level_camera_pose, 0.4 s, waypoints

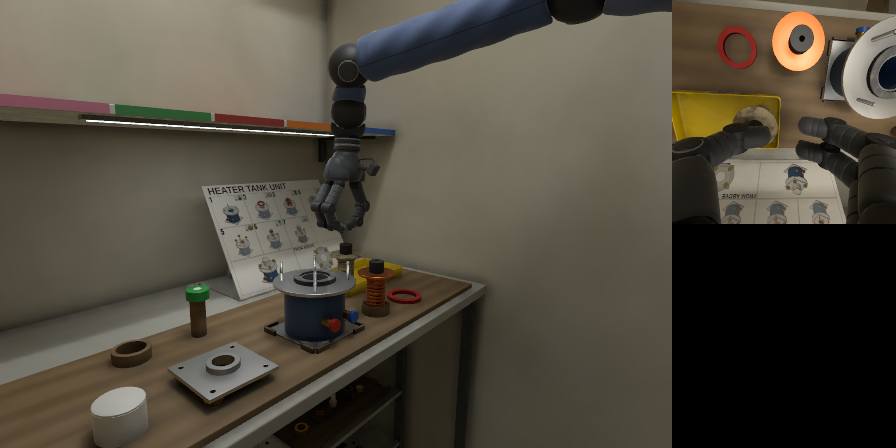R 16 168 896, -5 100 -3, -67 -6 -74, 28, tips 0 -26 158, 15 24 160, -15 25 160. Base. Camera 344, 0 17 99, 100 -1 0
R504542474495600497433494426028t500500500i500500500m500500500 B500500500

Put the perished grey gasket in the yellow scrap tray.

R496545438496600496433494426028
